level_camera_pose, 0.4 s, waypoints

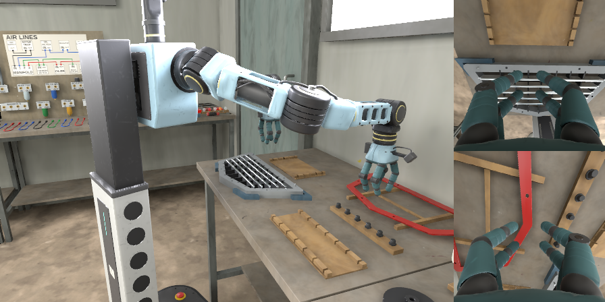R 430 379 860, -1 100 1, -85 0 -52, 34, tips 19 -25 131, 19 25 131, -19 25 131, -19 -25 131. L 163 329 1241, 0 100 0, 31 0 -95, 20, tips 19 18 131, 19 -18 131, -19 -18 131, -19 18 131. Base. Camera 467, -1 29 96, 100 2 0
R608595465499600501415500448034t500500500i500500500m500500500r500500500 L541582560500600500531500405020t500500500i500500500m500500500r500500500 B500500500

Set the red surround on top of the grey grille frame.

R614602458500600500417500445036t500498500i500501500m500501500r500499500 Li500499500
